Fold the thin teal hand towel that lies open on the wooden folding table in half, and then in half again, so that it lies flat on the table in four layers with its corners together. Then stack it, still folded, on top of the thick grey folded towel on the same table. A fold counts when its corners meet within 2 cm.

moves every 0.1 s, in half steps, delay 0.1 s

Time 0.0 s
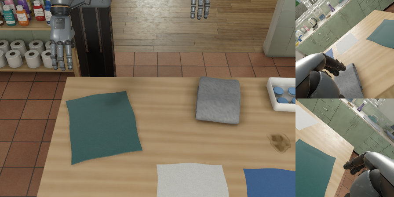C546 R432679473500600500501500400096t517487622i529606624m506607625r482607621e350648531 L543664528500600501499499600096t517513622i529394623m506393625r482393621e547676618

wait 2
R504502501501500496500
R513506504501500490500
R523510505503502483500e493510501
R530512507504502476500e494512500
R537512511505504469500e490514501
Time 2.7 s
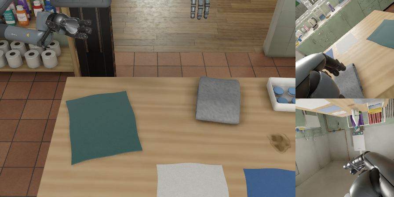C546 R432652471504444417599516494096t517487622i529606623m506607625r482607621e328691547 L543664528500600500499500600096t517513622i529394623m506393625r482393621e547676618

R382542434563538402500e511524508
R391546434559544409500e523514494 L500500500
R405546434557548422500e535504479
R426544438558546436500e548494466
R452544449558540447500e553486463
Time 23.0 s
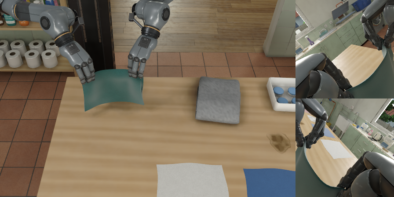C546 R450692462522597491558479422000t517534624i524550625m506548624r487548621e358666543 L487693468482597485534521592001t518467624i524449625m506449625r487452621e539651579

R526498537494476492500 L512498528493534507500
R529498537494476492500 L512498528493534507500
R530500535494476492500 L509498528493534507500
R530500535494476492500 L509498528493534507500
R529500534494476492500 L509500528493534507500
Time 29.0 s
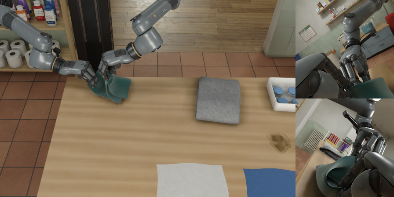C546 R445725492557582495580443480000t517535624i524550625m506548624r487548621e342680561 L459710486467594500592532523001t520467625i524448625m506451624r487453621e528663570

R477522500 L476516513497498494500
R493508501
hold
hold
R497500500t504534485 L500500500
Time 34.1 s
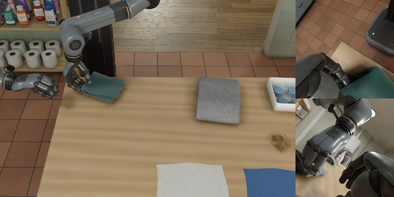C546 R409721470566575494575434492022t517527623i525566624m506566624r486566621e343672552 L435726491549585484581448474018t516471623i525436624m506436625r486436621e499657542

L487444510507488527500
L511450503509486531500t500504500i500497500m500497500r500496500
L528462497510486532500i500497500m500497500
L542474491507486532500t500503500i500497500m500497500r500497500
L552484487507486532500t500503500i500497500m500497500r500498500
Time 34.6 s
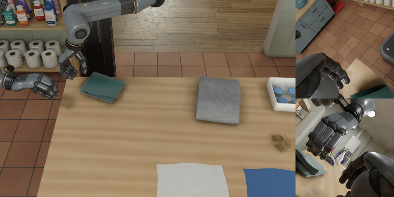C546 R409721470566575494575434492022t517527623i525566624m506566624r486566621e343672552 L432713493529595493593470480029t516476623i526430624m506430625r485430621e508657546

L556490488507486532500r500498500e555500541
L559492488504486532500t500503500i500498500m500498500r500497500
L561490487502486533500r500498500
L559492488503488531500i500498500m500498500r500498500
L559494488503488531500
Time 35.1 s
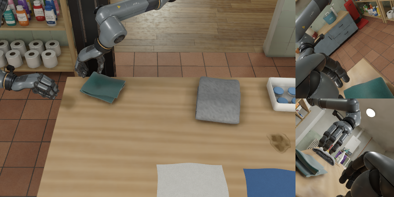C546 R409721470566575494575434492022t517527623i525566624m506566624r486566621e343672552 L447710490499600499600501493037t516480623i526427624m506427625r485426621e522658558

L556496485502486533500t501501500r500499500
L555502484500486534500m500499500
L551508486499486533500
L547514484499486533500
L547520481499484533500
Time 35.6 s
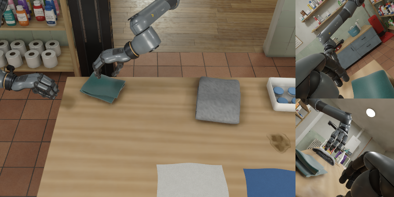C546 R409721470566575494575434492022t517527623i525566624m506566624r486566621e343672552 L461710487468595498595532505039t517481623i526425624m506425625r485425621e528662569

L544522481497484531500
L544522481496486530500
L545526483495486531500
L542532486495486528500
L530544493496490518500
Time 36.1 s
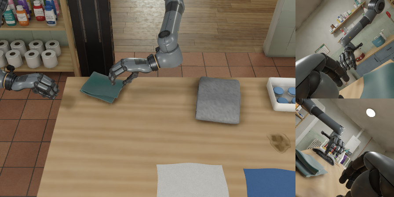C546 R409721470566575494575434492022t517527623i525566624m506566624r486566621e343672552 L473715481442580488579559516039t517481623i526425624m506425625r485425621e524670573

L516550496e480508483
L506532497
L501510499
hold
hold
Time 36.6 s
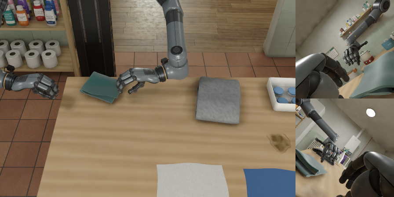C546 R409721470566575494575434492022t517527623i525566624m506566624r486566621e343673552 L477724480436575484573566519039t517481623i526425624m506425625r485425621e520673570

L491508497499500501500t500498500i500502500m500503500r500502500
R500500500 L484516493t500495500m500502500r500505500
L480520492500500503500t500499500m500502500r500502500
L480520492t500497500i500504500m500505500r500505500
L480518492499500501500t500497500
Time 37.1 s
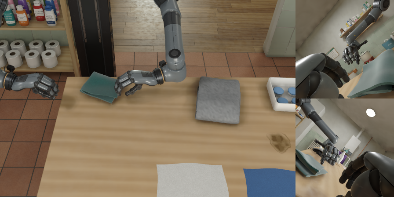C546 R409721470566575494575434492022t517527623i525566624m506566624r486566621e343673552 L474727479435574484572567518034t517478623i526427624m506427625r485428621e517674568

L484514493499500501500i500504500
L491508497t500497500i500502500
L496502499t501488498i500506499m500504499
Lt499500500i500500501m500501500
Lt500494499i500504499m500502499
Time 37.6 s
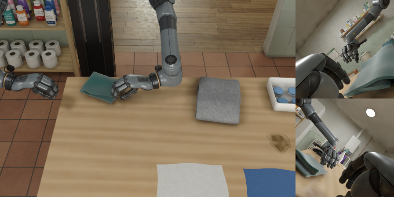C546 R409721470566575494575434492022t517527623i525566624m506566624r486566621e343673552 L471730478434573483571568518023t518472623i525433624m506432624r486432621e513674565

Lt499505501i500498500m500498500
L499504501
L496508501i500497501
L493504501
L490502501
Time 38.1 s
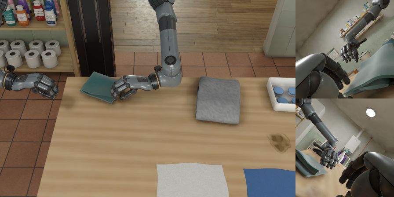C546 R409721470566575494575434493022t517527623i525566624m506566624r486566621e343673552 L470731478434573483571568518024t517472623i525432625m506432624r486432621e513675565

L489504503t500503501
L489502503t500504501
hold
Lt500505501
hold
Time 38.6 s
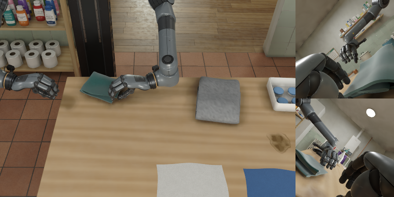C546 R409721470566575494575434493022t517527623i525566624m506566624r486566621e343673552 L468731478434573483571568517025t517473623i525432625m506432624r486432621e513675566

hold
L499504501t501505501
L496502501
L496498501t501506501
L497496503
L497492503
L499490501
L497488500t499500500
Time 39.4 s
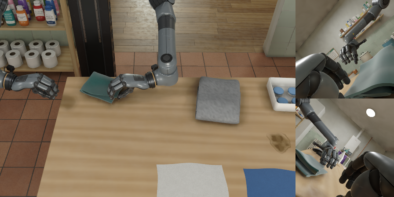C546 R409721470566575494575434492022t517527623i525566624m506566624r486566621e343673552 L467730478434573483571568518029t517477624i525432625m506432624r486432621e513676567

L493488501t499497500
L493490501
L494494500
L497496500t500498500
hold
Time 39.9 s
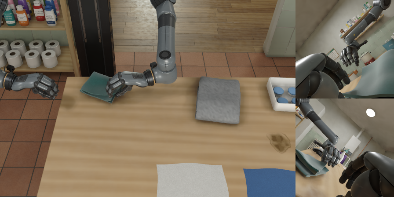C546 R409721470566575494575434492022t517527623i525566624m506566624r486566621e343673552 L466727478434573483571568518027t517476624i525432625m506432624r486432621e514676568

hold
hold
L503500500
L506498500
L506496500
L506498500
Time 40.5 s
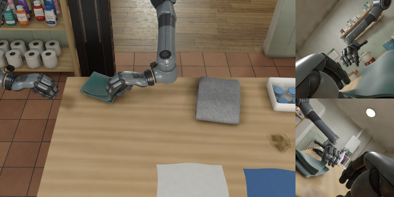C546 R409721470566575494575434492022t517527623i525566624m506566624r486566621e343673552 L466727478434573483571568518026t517474624i525432625m506432624r486432621e515676568

hold
hold
hold
hold
L503498500
L504498499
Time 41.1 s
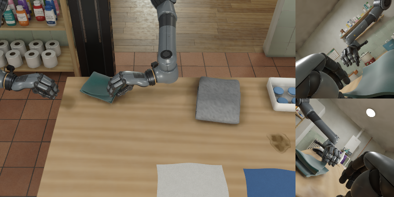C546 R409721470566575494575434492022t517527623i525566624m506566624r486566621e343673552 L467727478434573483571568518026t517474624i525432625m506432624r486432621e515676568

L504498499
hold
hold
hold
L499500501t500495500i500505500m500504501r500505500
L497500503t500493500i499506500
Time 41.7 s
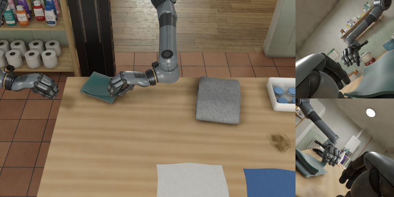C546 R409721470566575494575434492022t517527623i525566624m506566624r486566621e343673552 L468726478434573483571568518026t517474624i525432625m506432624r486432621e515675568

L497502503t500493499i499506500m500505500r500505500
Lt500493499i499506499m500506499r500505500
L499502501t500494500i499506500m500506500r500505500
L499502501t500496500i500505500m500505500r500505500
L499504501t500496500i500505500m500505500r500505500
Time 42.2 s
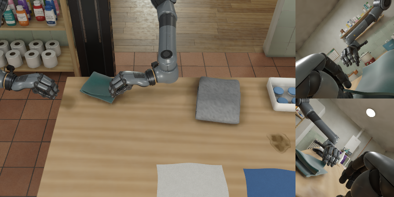C546 R409721470566575494575434492022t517527623i525566624m506566624r486566621e343673552 L467727479434573483571568518006t517464624i525442625m506441625r486441621e515676569

Lt500495500i499506500m500506500r500505500
L500502500t500495500i499506500m500505500r500505500
L500502500t500493500i499507499m500506500r500505500
Lt500497499i499507498m500507499r500506500
Lt500493498i500505498m500503498
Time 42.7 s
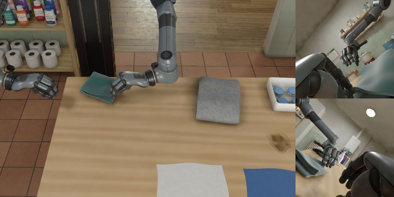C546 R409721470566575494575434492022t517527623i525566624m506566624r486566621e343673552 L467727479434573483571568518001t517463626i524446626m506446626r487448621e515676568

Lt501485496i499509497m500505497
Lt502479494i499512496m500506497
Lt502476491i499515494m500508496
hold
Lt502477492
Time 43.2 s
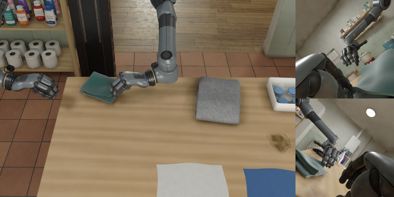C546 R409721470566575494575434492022t517527623i525566624m506566624r486566621e343673552 L467727479434573483571568518000t517462625i524446626m506446626r487452621e514676568

L497498497t502477492
L496496496
L493496493
L490498490
L489500489
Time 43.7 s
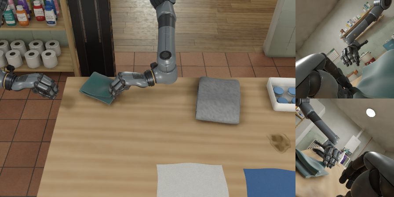C546 R409721470566575494575434492022t517527623i525566624m506566624r486566621e343673552 L466727477434573483571568518000t517461625i524445626m506447626r487452621e514676568

L489500489
L490500490
L493500493
L496498496
hold
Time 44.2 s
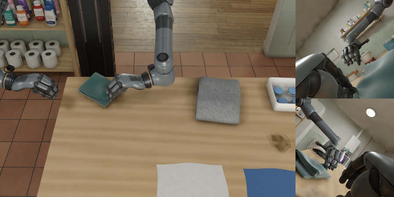C546 R409721470566575494575434492022t517527623i525566624m506566624r486566621e343673552 L464727475434573483571568518000t517461625i524445626m506448625r487452621e512675565

hold
R516502496500506506500t500501500i500499500m500499500r500499500 L500500500
R531504491500514511500t500504500r500498500
R541504490502518513500t500501500m500498500 L500500500
R544506490503520514500t500503500i500498500r500498500e489502509
R545506488503522517500t501512497i499493499m500496499
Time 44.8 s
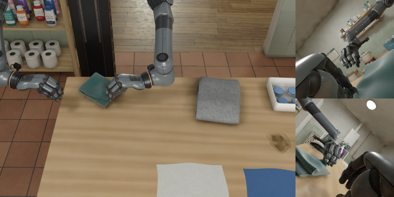C546 R415722468560579490578439486019t517530623i525565624m506565624r486565621e342674554 L463727475434573483571568518000t517461625i524445626m506448625r487452621e511675564

R544506487503522517500t500502500i500497500m500497500r500498500
R547506490504522516500t500503500i500499500
R547508493506522514500t501507498i500496499m500497499r500498500
R548510494506522514500t500498500i500501500m500500501r500498500
R548510497506522514500t500504499i500497500m500498500r500497500
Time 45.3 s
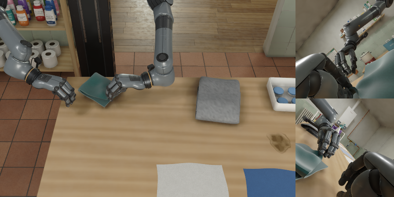C546 R427725465544588483582453467007t517537622i525561624m506561624r486562621e341672553 L463727475434573483571568518000t517461625i524445626m506448625r487452621e511675564

R548510500506522514500t499495502i500501501m500499501r500498500
R550510501507520513500t500499500m500499499r500498500
R551512500507520513500t501509497i500495498m500496498
R547516501507520513500t500500501i500499500m500499500
R534522503503514508500t501507498i500495498m500497499
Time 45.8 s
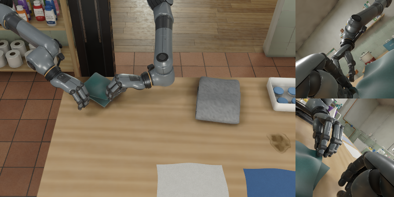C546 R440728465529594482579466448004t517538622i525559624m506559624r486559621e349673551 L463727475434573483571568518000t517461625i524445626m506448625r487452621e511675564

R520528506501506504500t502514494i499492497m500496498
R509520506t500497501i500502501m500501501
Rt499495502i500503501m500502501
hold
R500500500t500495502i500501501m500501501
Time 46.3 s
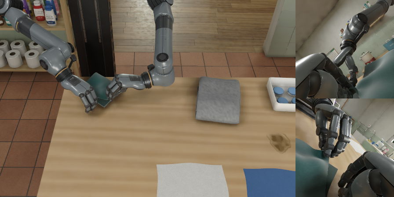C546 R445732466524596483576471443000t517541622i524557624m506557624r486559621e356677553 L463727475434573483571568518000t517461625i524445626m506448625r487452621e511675564

hold
R501502504
R506506508t500497501
R507506513t500496501
R509506514
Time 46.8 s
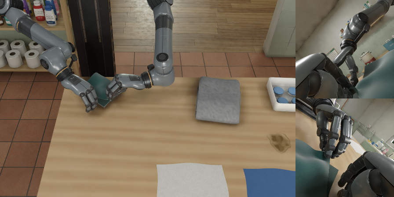C546 R445732467524595482576470443004t517538623i525559625m506558625r486559621e356677553 L463727475434573483571568518000t517461625i524445626m506448625r487452621e511675564

R511506514t500495501
R511506514
R507506513t501495501
R509506511t501494502
R509506511
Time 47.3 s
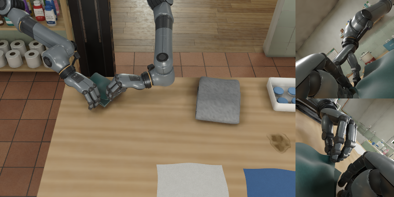C546 R447732470524595482576470443005t516537623i525558625m506558625r486559621e356679555 L463727475434573483571568518000t517461625i524445626m506448625r487452621e511675564

R507508510
R504508507t502495501
hold
Rt502494501
R500508503
Rt502495502
Ri500499500 L500500497
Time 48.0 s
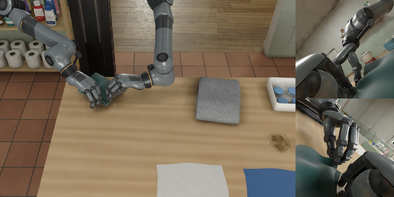C546 R449732471524595482576470443006t516536623i525558625m506558625r486559621e357680556 L463727475434573483571568518000t517461625i524445626m506448625r487452621e511675564

R500506503 L497500494
Rt502494501 L494500492
L496500490
L496498490
L497498492
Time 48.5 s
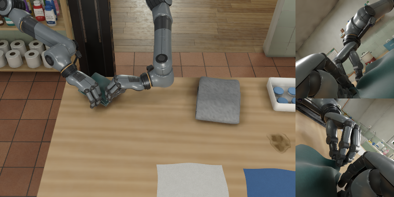C546 R449732471524595482576470443006t517535624i524557625m506558625r486559621e357680556 L463727473434573483571568518000t517461625i524445626m506448625r487452621e510675563

Ri500501500 L499500496
Rt501495501
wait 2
L501500501t502480493i499514495m500505498r500499500
L506498503t501487496i499510497m500503499r500498500
Rt500496501 L509496503t500500498i500499498m500495499r499492500
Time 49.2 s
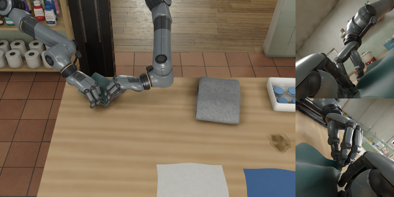C546 R449732471524595482576470443007t518535624i525558625m506558625r486559621e357680556 L462727472434573483571568518000t517461625i524445626m506448625r487452621e509674562

L507496501t500498498i500502498m500499499r500496500
L506496500t500503498i500496498m500494499r499492500e508494500
L506496500t501510499i501491498m500489500r499489500
L510496501t501514499i501487498m500485500r499489500
L514500503t500509500m500490500r499492500
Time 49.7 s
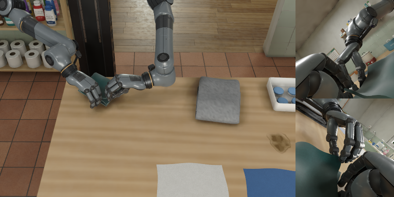C546 R449732471524595482576470443007t517535623i525558625m506558625r486559621e357680556 L464725473434573483571568517012t517467623i525439624m506438624r486439621e511674562

L518500504t500503500i500497501m500497500
L521498504t500499501m500502501
L521496504i500502501m500502500
L518496504
Rt500496501 Li500501500
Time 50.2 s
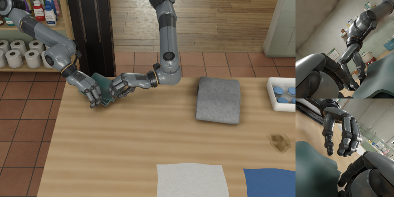C546 R449732471524595482576470443007t517535623i525558625m506558625r486559621e357680556 L470725474434573483571568518023t517473624i525433624m506434625r486433621e513673563

L503500500
hold
hold
R489484494t500493501i500503500m500503500r500503500 L507500501
R479462490e470482487 L517500503
R477448503503498503500t500492500i501508500m500508500r499508500e463482489 L521500504
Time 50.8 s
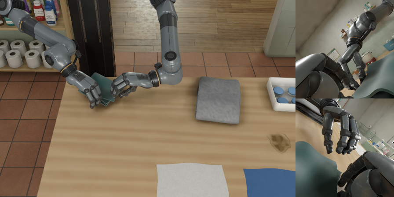C546 R448731471524596483576471443010t517532624i525559625m506559625r486559621e356680556 L471725474434573483571568518022t517472624i525434624m506434624r486433621e514673564

R476452524506498508500t500501499i500502500m500502500r500502500e463488497 L517498506
R479468538510498513500t500497499i501506500m500506500r499506500 L514500506
R482486544514498517500t500500499i500502500m500502500r500502500 L510500504
R485496547516498521500t500494500i501507500m500507500r499507500 L507500501
R485498547516498521500t500498500i500502500m500502500r500502500 L506500500
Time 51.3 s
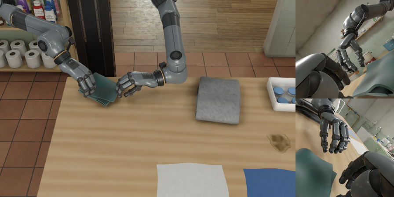C546 R441721478515598489579482442023t517527623i525566625m506566625r486567621e347676554 L475725476434573483571568518022t517472624i525434624m506434624r486433621e515672564

R482500547514498520500t500493500i501506500m500507500r499506500 L504500501
R483498548514496520500t500498500i500502500m500502500r500502500 L506500503
R485496544516496518500t500493500i501507500m500507500r499506500 L506500503
R486498537513498515500t500490500i501510500m500510500r499510500 L504498501
R492500523507500510500t500488500i501512500m500512500r499512500 L503500500
